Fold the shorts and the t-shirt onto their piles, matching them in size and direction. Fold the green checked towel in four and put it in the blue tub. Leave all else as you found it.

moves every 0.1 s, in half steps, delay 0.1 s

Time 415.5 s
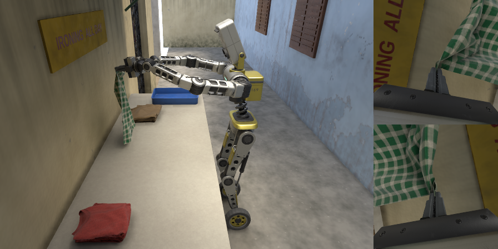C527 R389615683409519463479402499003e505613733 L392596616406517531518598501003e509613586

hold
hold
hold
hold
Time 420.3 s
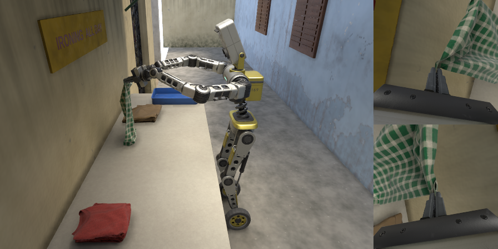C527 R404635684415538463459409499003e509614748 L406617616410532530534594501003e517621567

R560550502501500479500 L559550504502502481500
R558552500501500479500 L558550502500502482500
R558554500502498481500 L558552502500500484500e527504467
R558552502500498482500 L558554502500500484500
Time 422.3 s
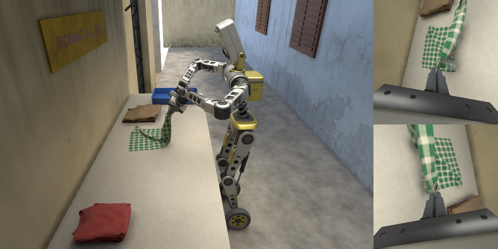C527 R467694686454581464414450497003e521628768 L469675619446577532582556503003e542634543

R550548502502500489500 L556554503500500484500
R548546503500500492500 L558554502500500484500e515502492
R548546503501500494500 L558552502500500484500e515504492
R548546503501500494500 L558552502500500482500
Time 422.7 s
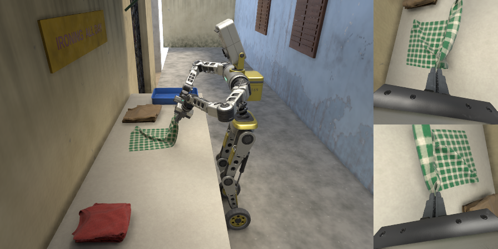C527 R478705687460585464410456497003e523634770 L482687620455583532589546504003e546635542

R546544501501500494500 L558554502502502481500
R541542500501500494500 L556552501502500483500
R537540501501500494500 L558552502500500482500
R535538502499500494500 L558550502500500482500
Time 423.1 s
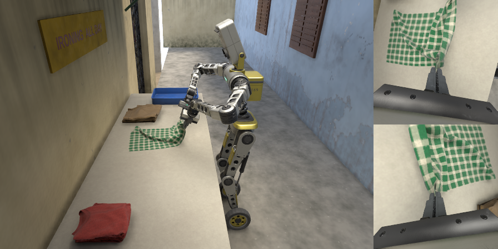C527 R488715687464587465408461497003e525640770 L494699620467588533594534504003e549638541

R531536501499500494500 L560550502500500484500
R527534500501498496500e501516496 L560550500500500484500
R523532501501500496500e499512494 L554546501500500484500
R517528502 L548540503501500485500
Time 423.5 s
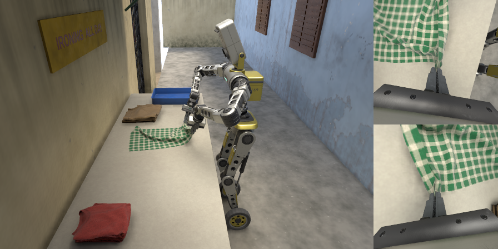C527 R494723687468588465407464496003e526644770 L508710620479592533598521504003e551641540

R513520501500500498500 L538532503502500489500
R508512500 L527522502501500494500
R504506499 L514512499501500496500
hold
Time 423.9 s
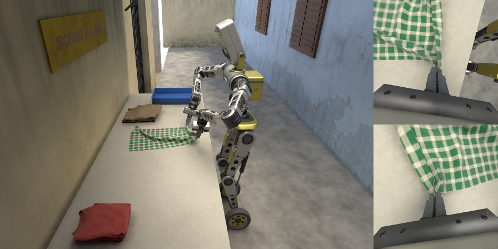C527 R496726687469588465406465497003e526646770 L515716621485593534599514504003e553643540

L500500500
R500500500500500498500
hold
hold
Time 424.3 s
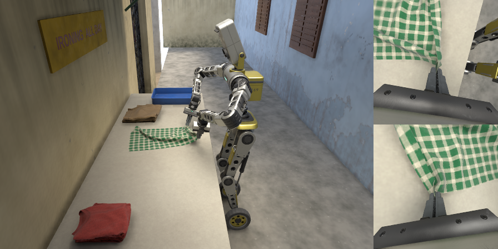C527 R497727687469588464406466497003e526645770 L515716621486593534599514504003e553643540

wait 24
L500504500
R500502500 L502510501
R502504500 L504518501
R501506498 L505522503
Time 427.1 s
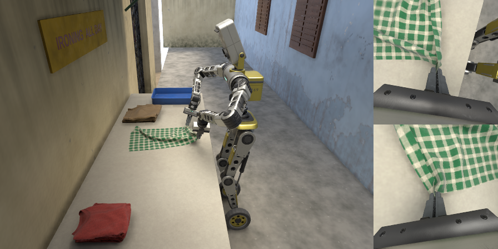C527 R497727687469588464406466497003e526646770 L515718621486593534599514504003e552644540

R501506498 L503526503
R504506499 L503528503
R504506499 L504526501
R502506500 L504522501e493506506
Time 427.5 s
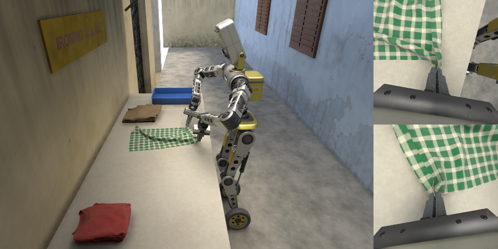C527 R497728687469588464406466497003e526647769 L516723622486593534599514504003e552647542

L504518501
R500502500 L502512501
R502502500 L502508500
hold
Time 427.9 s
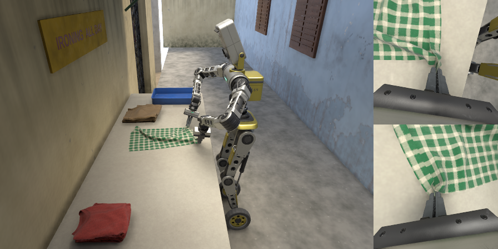C527 R497729687469588464406466497003e526647769 L517727622486593534599514504003e551648542

L500500500
hold
R500500500500500500513
hold
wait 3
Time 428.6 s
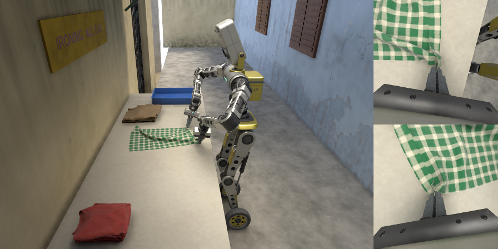C527 R498729687469588464406466497014e526647769 L517727622486593534599514504003e551648542

hold
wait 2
R502500501
R504500501
R507500502
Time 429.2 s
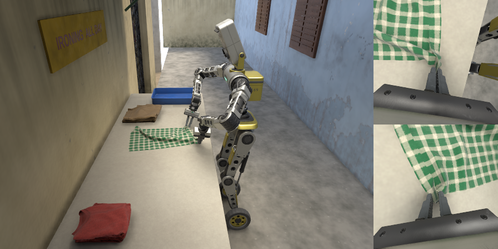C527 R498729687469588464406466497016e526647769 L517727622486593534599514504003e551648542

R509498504
R511498503
R511500503
R509500502
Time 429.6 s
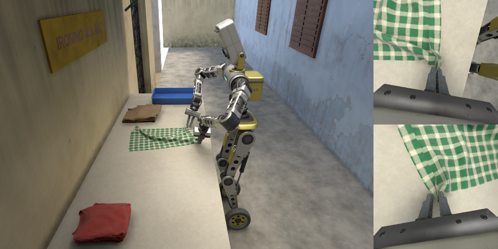C527 R500729688469588464406466497016e528648771 L517727622486593534599514504003e551648542

R506500501
hold
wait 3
R501502498
R505504495
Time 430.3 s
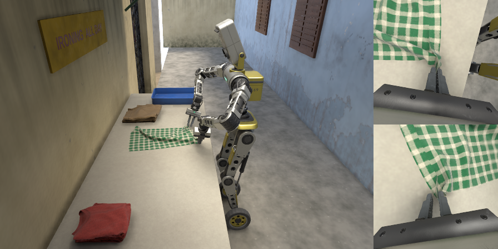C527 R501729688469588464406466497016e528648771 L517727622486593534599514504003e551648542

R507504494
R505502495
R503502495
R501502498
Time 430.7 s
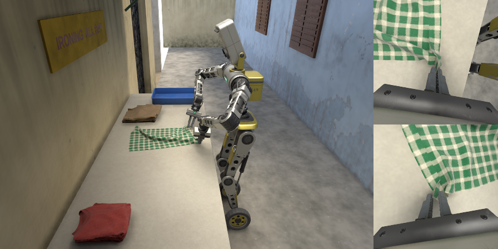C527 R502730687469588464406466497016e528649770 L517727622486593534599514504003e551648542

hold
hold
R500500500500500500496
hold
R498500500
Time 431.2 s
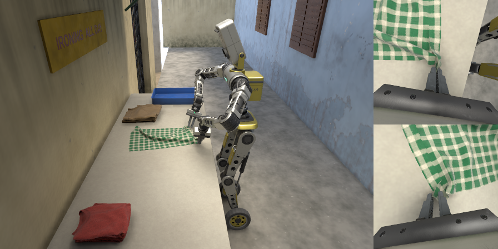C527 R502730686469588464406466497012e528649770 L517727622486593534599514504003e551648542

hold
R498498499500500500494
R498498499500500500494
R496498499500500500495
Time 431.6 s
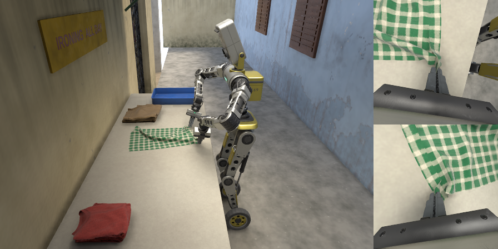C527 R502730686469588464406466497002e528649770 L517727622486593534599514504003e551648542

R498500500
hold
hold
R504496501502500500500
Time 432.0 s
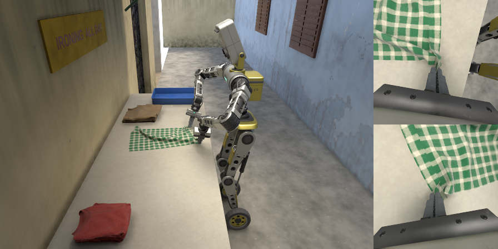C527 R501729686469588464406466497001e528649770 L517727622486593534599514504003e551648542

R507492502503500497500
R511486503503500495500
R516484506503502495500
R523488509504502493500
